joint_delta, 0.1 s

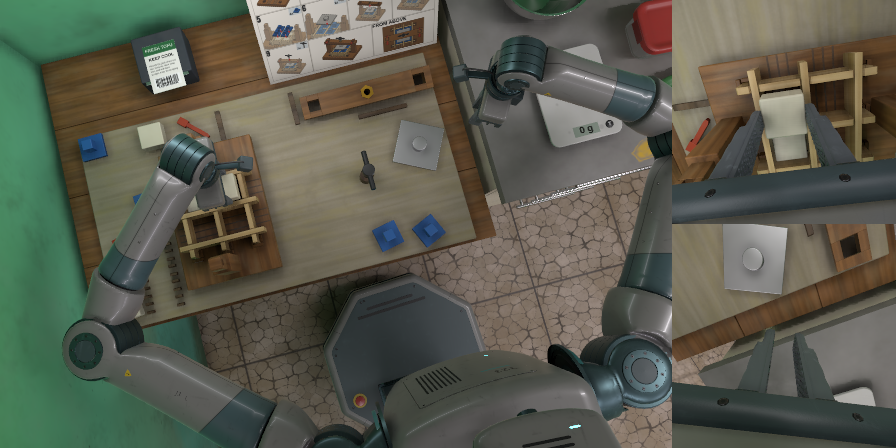R joints 81 43 -73 106 -94 102 3, 594 -241 141, 0 -1 -100, 84 -54 0, 24. L joints 80 52 -75 101 85 -98 -45, 608 329 120, 0 0 -100, -100 6 0, 55. Torso joints 723. Base. Camera 358 155 1199, 9 -3 -100, -30 -95 0

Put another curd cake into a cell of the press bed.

L494500499501496505500496 B500500500
